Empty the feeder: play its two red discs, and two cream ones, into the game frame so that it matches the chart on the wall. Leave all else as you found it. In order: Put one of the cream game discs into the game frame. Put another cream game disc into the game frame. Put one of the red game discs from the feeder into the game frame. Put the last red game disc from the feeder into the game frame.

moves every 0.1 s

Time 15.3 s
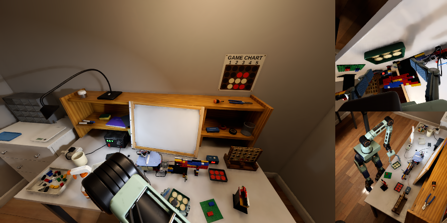C530 R515696329542559569415500552122e470568285 E522530

R499499497500499500460
R498500496500499500460
R498501496500499500460
R499502496500499500460
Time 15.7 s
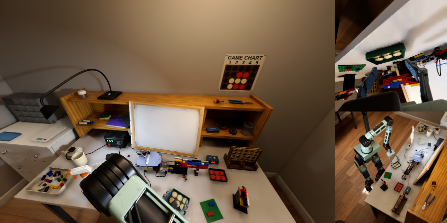C530 R514696328541559570414500551087e469568284 E522530

R500503497500499500460
R500503498500499500460
R500504498500499500465
R501505498
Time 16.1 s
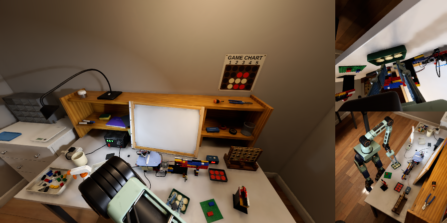C530 R514697326540559570413500550029e468570283 E522530

R501505499
R501505500500499500500
R501505500
R501505500
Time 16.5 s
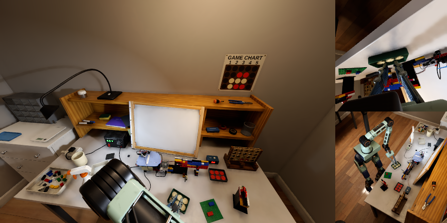C530 R515700326540559571413500549023e467573284 E522530

R501505501
R501505502
R501504502
R501503502
